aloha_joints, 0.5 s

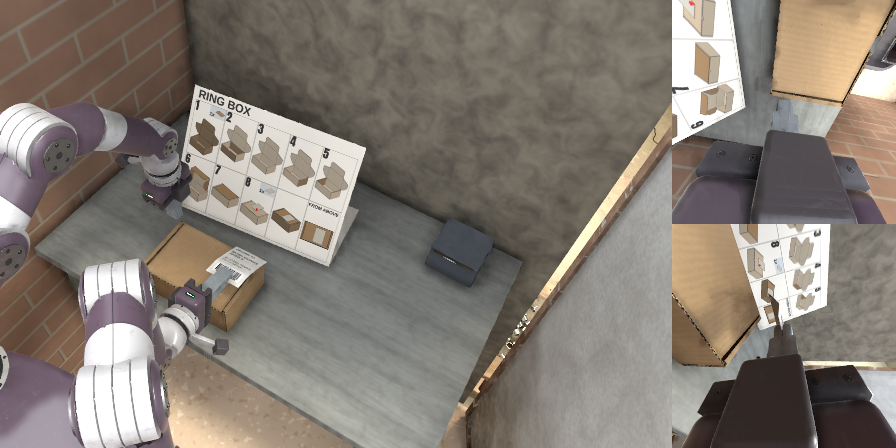R joints -45 23 66 90 43 -78 -91, 468 2 1026, 98 3 -19, 19 1 98, 0. L joints 0 53 -11 94 0 41 -90, 547 186 1021, 5 0 -100, -100 0 -5, 0. Torso joints 801. Base. Camera -23 -430 2056, 56 24 -79, 49 -87 9
[-0.008, 0.924, -0.191, 1.635, -0.002, 0.718, -1.564, 0.00, -0.777, 0.397, 1.154, 1.563, 0.755, -1.360, -1.593, 0.00, 0.801, 0.000, 0.000, 0.000]

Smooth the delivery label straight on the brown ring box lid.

[-0.008, 0.924, -0.191, 1.635, -0.002, 0.718, -1.564, 0.00, -0.919, 0.542, 1.059, 1.412, 0.914, -1.284, -1.678, 0.00, 0.801, 0.000, 0.000, 0.000]
